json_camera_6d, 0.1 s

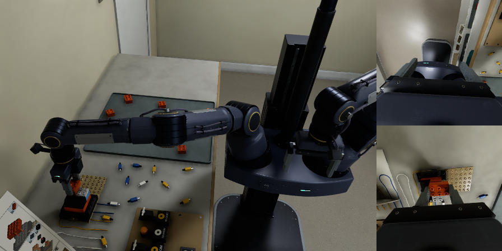R -375 193 1015, -3 77 64, 12 -63 77, 47. L 335 123 878, -4 77 64, -99 -11 7, 110. Base. Camera 906, 4 -77 -64
{"right": {"position": [-0.375, 0.193, 1.015], "rotation": [-0.993, -0.099, 0.068, 0.115, -0.631, 0.767], "gripper": 0.047}, "left": {"position": [0.335, 0.123, 0.878], "rotation": [-0.124, 0.631, -0.765, -0.992, -0.107, 0.073], "gripper": 0.110}, "base": [0.000, 0.000, 0.000]}

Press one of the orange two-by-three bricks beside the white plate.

{"right": {"position": [-0.375, 0.194, 1.016], "rotation": [-0.993, -0.099, 0.068, 0.115, -0.631, 0.767], "gripper": 0.037}, "left": {"position": [0.335, 0.123, 0.878], "rotation": [-0.124, 0.630, -0.766, -0.992, -0.107, 0.072], "gripper": 0.110}, "base": [0.000, 0.000, 0.001]}
